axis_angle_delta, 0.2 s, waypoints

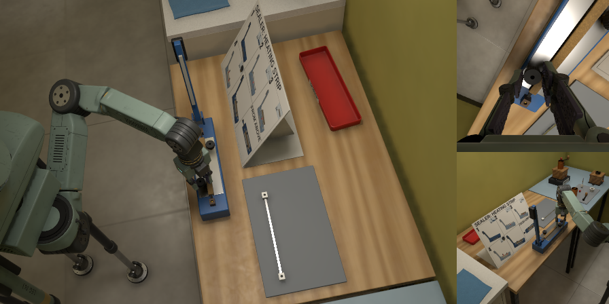R 535 237 93, 0 0 -100, 59 81 0, 30. Base. Camera 891 -338 1351, -20 46 -86, 97 21 -12

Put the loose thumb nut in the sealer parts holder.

position: 0.0 0.0 -0.1; rotation: -0.44 0.56 -0.71 0.2; gripper: 3.8
base: 0.0 0.0 0.0
